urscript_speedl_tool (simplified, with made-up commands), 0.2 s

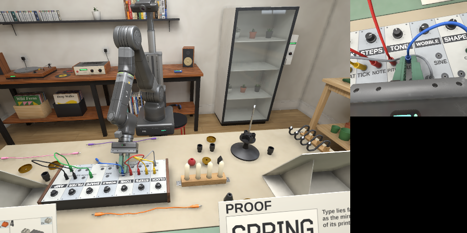R -237 589 575, -2 70 -71, -100 -1 2, 10. Base. Camera 668, -1 49 87, 100 2 0

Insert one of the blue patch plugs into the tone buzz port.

speedl(in_tool([0.000, 0.000, 0.000, 0.00, 0.00, 0.00]), a=5)
rq_move(194)
set_base([0.000, 0.000, 0.00])
